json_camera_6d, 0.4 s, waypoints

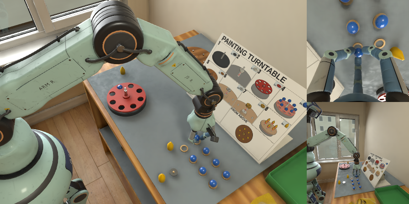R 166 130 938, 1 65 76, -99 -12 12, 19, tips 0 -16 146, 16 10 146, -15 9 146. Base. Camera 844, -1 -65 -76
{"arm": {"position": [0.166, 0.130, 0.938], "rotation": [-0.167, 0.752, -0.638, -0.986, -0.119, 0.118], "gripper": 0.019, "thumb": [0.000, -0.016, 0.146], "index": [0.016, 0.010, 0.146], "middle": [-0.015, 0.009, 0.146]}, "base": [0.000, 0.000, 0.000]}

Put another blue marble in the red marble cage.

{"arm": {"position": [0.167, 0.117, 0.924], "rotation": [-0.167, 0.751, -0.638, -0.986, -0.119, 0.118], "gripper": 0.004, "thumb": [0.000, -0.008, 0.143], "index": [0.006, 0.003, 0.141], "middle": [-0.007, 0.005, 0.142]}, "base": [0.000, 0.000, 0.000]}
